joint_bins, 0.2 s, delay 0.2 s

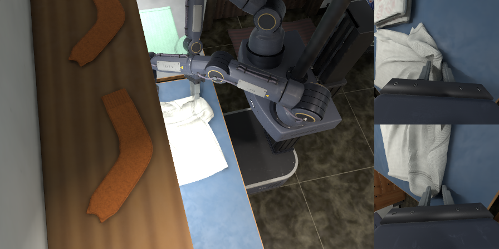R joints 35 61 23 120 -28 6 -6, 365 -96 25, 6 60 -80, 21 -79 -58, 27. L joints -37 103 -20 24 -26 78 59, 586 -69 24, 16 50 -85, 25 -85 -46, 29. Torso joints 578. Base. Camera 715 683 1450, -17 -41 -90, -96 27 7

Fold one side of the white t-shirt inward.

139 118 136 132 129 138 125 107 125 127 130 117 130 140 124 104 128 128 128 128
